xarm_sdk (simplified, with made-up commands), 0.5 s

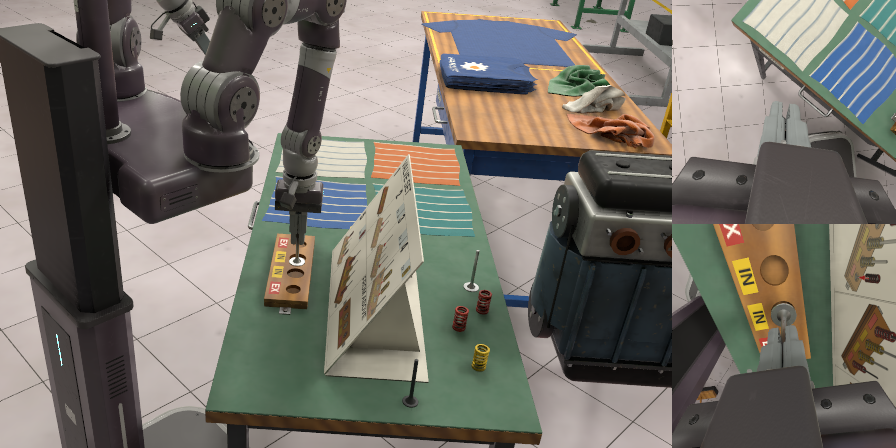R 268 -162 931, 0 -1 -100, 70 -71 0, 6. L 430 379 1156, 53 -14 -84, -26 -96 0, 6. Base. Camera -600 -1136 1732, 61 61 -51, 73 -68 6
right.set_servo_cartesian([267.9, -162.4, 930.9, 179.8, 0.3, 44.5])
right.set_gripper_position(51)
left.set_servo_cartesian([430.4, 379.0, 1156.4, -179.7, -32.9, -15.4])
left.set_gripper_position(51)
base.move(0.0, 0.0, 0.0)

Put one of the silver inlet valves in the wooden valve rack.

right.set_servo_cartesian([266.9, -163.0, 920.3, 179.8, 0.0, 44.5])
right.set_gripper_position(25)
left.set_servo_cartesian([430.2, 378.8, 1156.6, -179.7, -32.9, -15.4])
left.set_gripper_position(30)
